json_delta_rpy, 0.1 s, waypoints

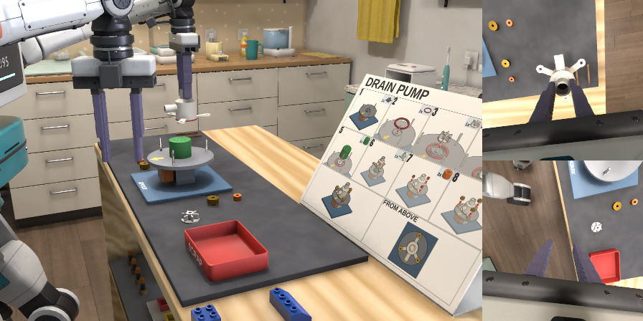R 441 -264 158, 0 0 -100, 100 0 0, 44. L 515 291 160, 0 0 -100, -35 94 0, 31. Camera 613 -1081 416, 4 95 -32, 100 -4 0

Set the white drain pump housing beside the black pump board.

{"right": {"position": {"x": 1.0, "y": 0.5, "z": -0.7}, "rotation": {"roll": -0.1, "pitch": 0.3, "yaw": 0.6}}, "left": {"position": {"x": 2.2, "y": 50.0, "z": -20.0}, "rotation": {"roll": 0.1, "pitch": 0.0, "yaw": 0.6}, "grip": 0.18}}
